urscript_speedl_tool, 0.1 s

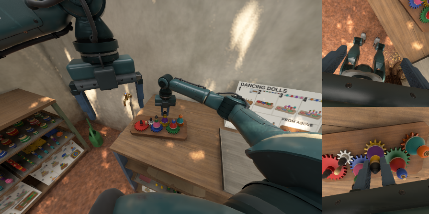R 25 436 486, 0 100 0, 100 0 -3, 19. L -112 176 217, 0 100 0, 92 0 39, 110. Base. Camera 552, 0 62 78, 100 0 0

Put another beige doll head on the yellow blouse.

speedl(in_tool([0.000, 0.000, -0.010, 0.00, 0.00, 0.00]), a=5) # right
rq_move(254) # right
speedl(in_tool([0.000, 0.000, 0.000, 0.00, 0.00, 0.00]), a=5) # left
rq_move(0) # left
set_base([0.000, 0.000, 0.00])
